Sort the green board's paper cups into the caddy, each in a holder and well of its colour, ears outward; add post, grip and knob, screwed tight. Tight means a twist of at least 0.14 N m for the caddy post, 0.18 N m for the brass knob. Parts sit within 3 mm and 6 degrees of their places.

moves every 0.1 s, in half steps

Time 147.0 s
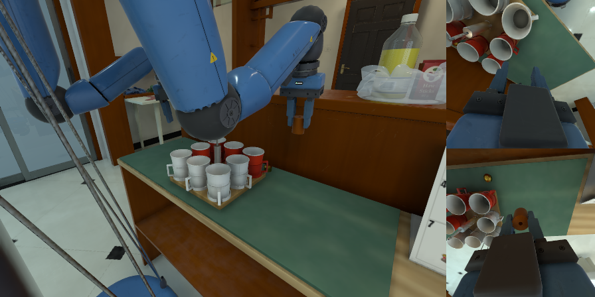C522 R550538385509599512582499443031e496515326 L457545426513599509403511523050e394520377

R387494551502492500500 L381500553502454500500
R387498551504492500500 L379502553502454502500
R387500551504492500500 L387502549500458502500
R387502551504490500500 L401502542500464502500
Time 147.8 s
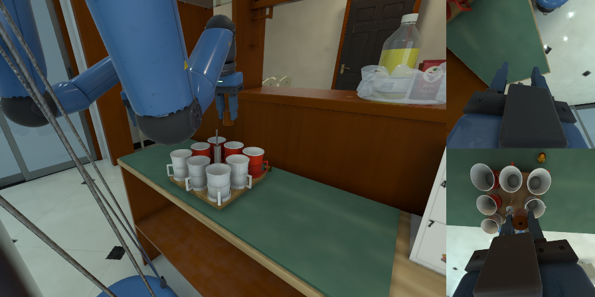C522 R502538406508598515588500453031e480517328 L422554440504600506402505478050e389520367

R440502528500496504500 L496560498490500505500
R463504518498496502500 L498542496492502506500
R482508507 L500520498494500504500
R494510502498500502500 L500506500
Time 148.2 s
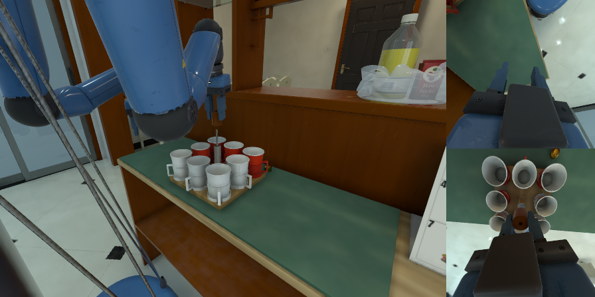C522 R495539409507599514589501455031e478516330 L422562440500600500402501479050e390520368

R498510498496500502500 L500500500
R500508498496500500500
R500506500496500500500
hold
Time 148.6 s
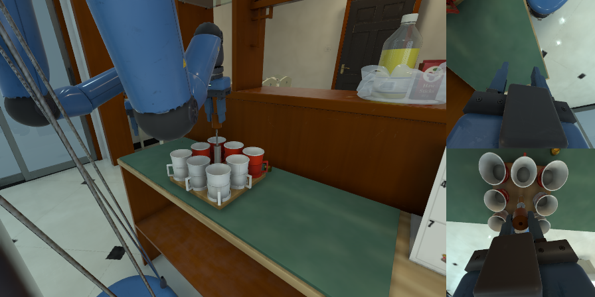C522 R495541409506599511589500455031e479516331 L422562440501600500402501478050e390520368

hold
hold
R500500498
R502504498
R502508500
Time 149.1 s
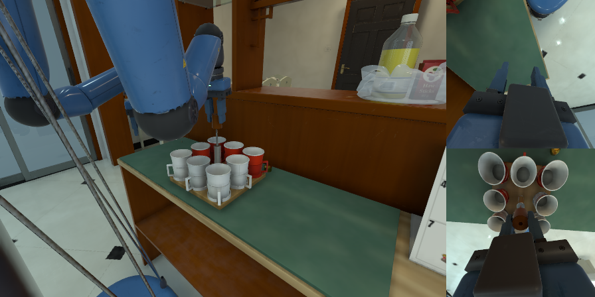C522 R496542409506599511589500455031e479516331 L422562440501600500402501479050e390520368

R500508500
R500508500
R500510500
R500510500
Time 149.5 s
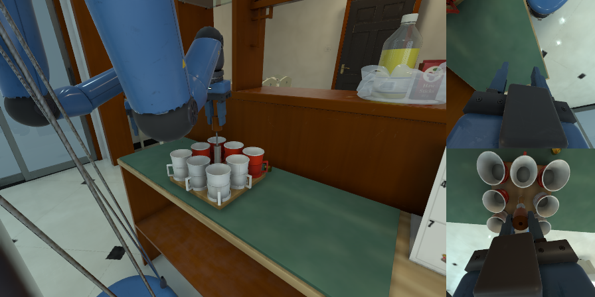C522 R495544409506599511589500455031e478516330 L422562440501600500402501478050e390520368

R500496500
hold
hold
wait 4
R500504498
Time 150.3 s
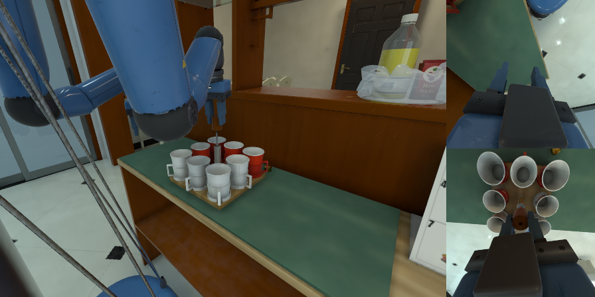C522 R495543409506599511589500455031e478516330 L422562440501600500402501479050e390520368

R500506498
R500506500
R500506500
R500506500
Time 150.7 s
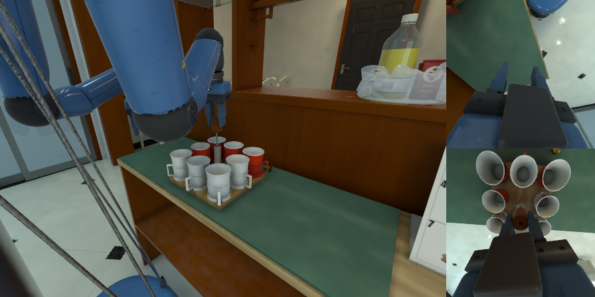C522 R495544409506599511589500455031e478516330 L422562440501600500402501479050e390520368

R500506500
R500506500
R500506500
R500506500
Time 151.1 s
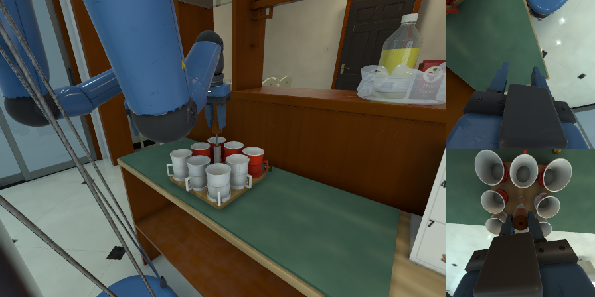C522 R495546409506599511589500455031e478516329 L422562440501600500402501479050e390520368

R500506500
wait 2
R500508500
hold
R502506500
R502506498
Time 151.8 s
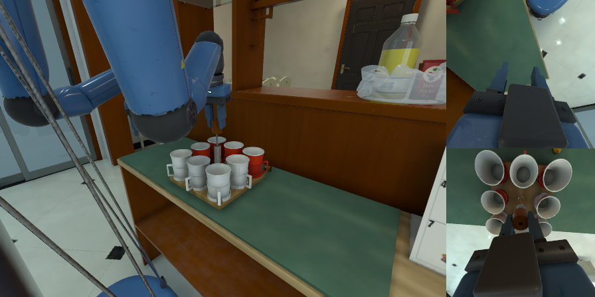C522 R495546409506599512589500455031e478516329 L422562440501600500402501478050e390520368

R500506498
R498506498
R498506500
hold
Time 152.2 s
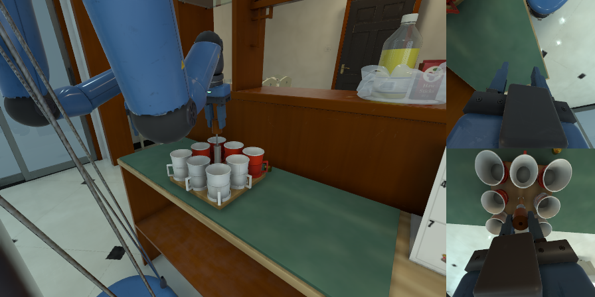C522 R495546409506599512589500455031e478517329 L422562440501600500402501479050e390520368

hold
R498506502
R500506504
hold
R502506502
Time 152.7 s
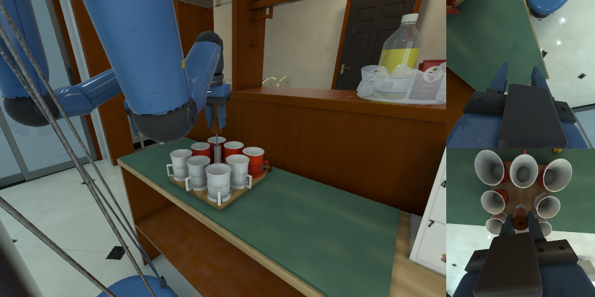C522 R495546409506599511589500455031e478516329 L422561440501600500402501479050e390520368

R504506502
R504506500
hold
R504506498
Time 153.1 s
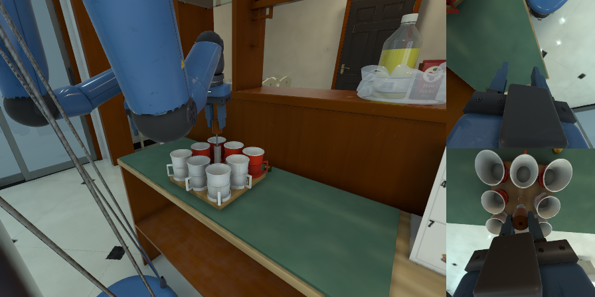C522 R495546409506599511589500455031e478516329 L422562440501600500402501478050e390520368

R506506496
R504506496
R502508496
R502508494
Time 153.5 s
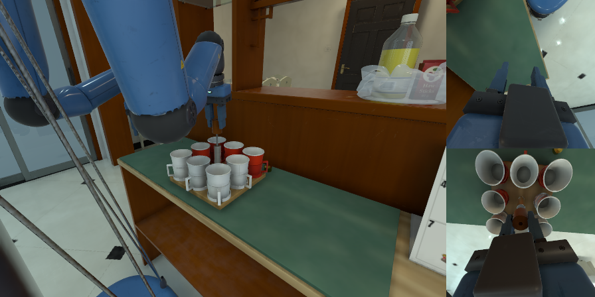C522 R495546409506599512589500455031e478517329 L422562440501600500402501478050e390520368

R502506492
R500506494
R498506496
R496508498
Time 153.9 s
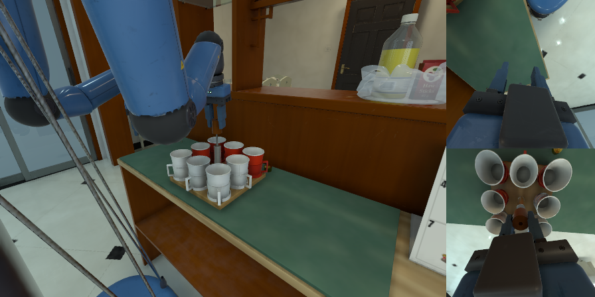C522 R495546408506599512589500455031e478517328 L422562440501600500402501479050e390520368

hold
R496506500
R494506502
hold
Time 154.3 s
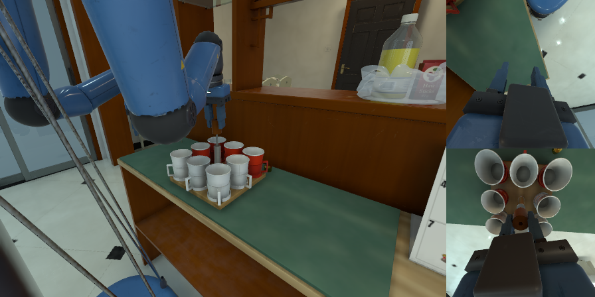C522 R495546409506599512589500455031e478517328 L422562440501600500402501479050e390520368

R500502502
R500502502
R500502500
R500504500
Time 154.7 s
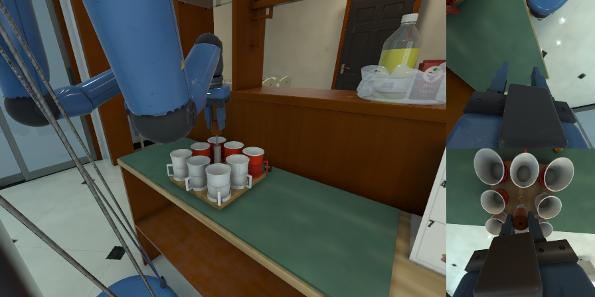C522 R495547409506599511589500455031e478517329 L422562440501600500402501479050e390520368

R500506500
R500506500500500498500
R500506500
R500506500
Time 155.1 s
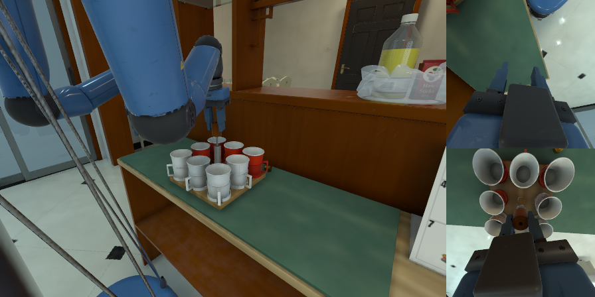C522 R495548409507599511589499455031e478517328 L422562440501600500402501478050e390520368

R500506500
R500506500
R500506500
R500506500
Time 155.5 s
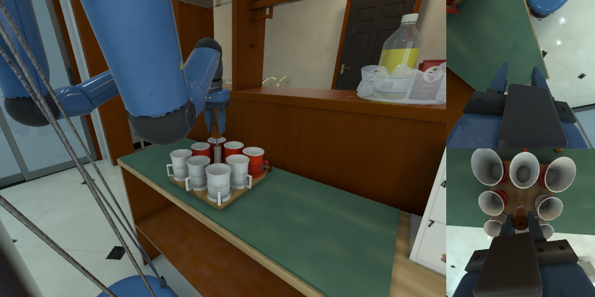C522 R495550409507599511589499455031e478517328 L422562440501600500402501478050e390520368

R498506500
R498506500
R500506500
R500508500
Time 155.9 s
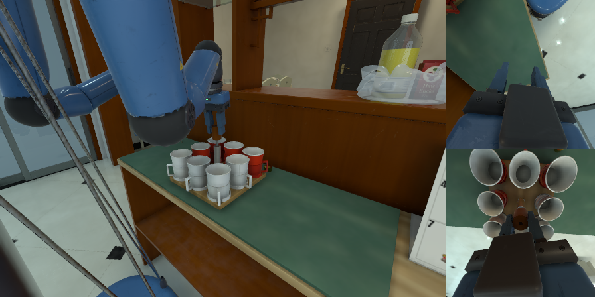C522 R495551409507599511589499455031e478517327 L422562440501600500402501479050e390520368

R500508500
R500506500
R500504500
R500506500
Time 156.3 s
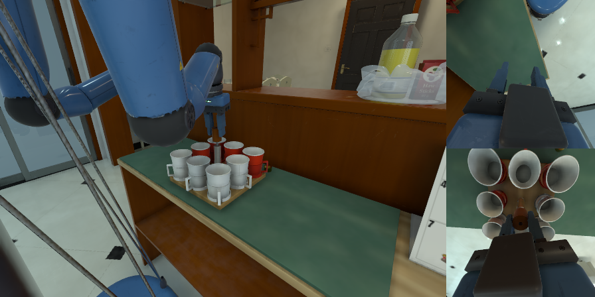C522 R495553409507599511589499455031e478517327 L422562440501600500402501479050e390520368

R500506500
R500506500
R500506500
R500508500
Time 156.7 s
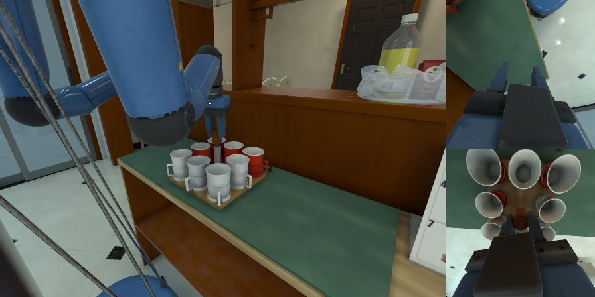C522 R495554409507599511589499455031e478517326 L422562440501600500402501478050e390520368

R498506500
R498506500
R500506500
R500506500
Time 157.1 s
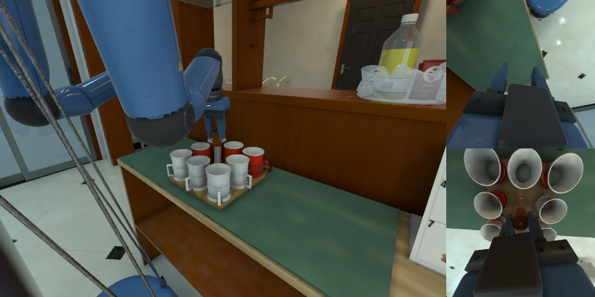C522 R495556409507599511589499455031e477517326 L422562440501600500402501479050e390520368

R500506500
R500506500
R500506500
R500506500
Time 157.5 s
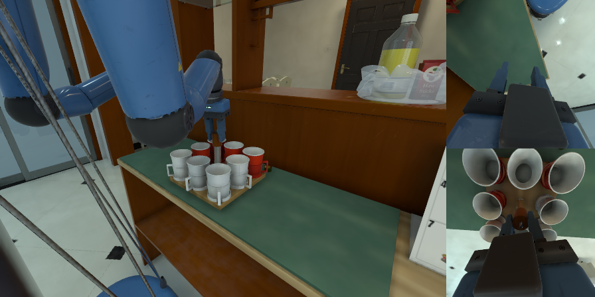C522 R495557409507599511589499455031e477517326 L422562440501600500402501479050e390520368

R500508500
hold
R500510500
R500508500
hold
R500506498498500500500
hold
R500500502500500500500
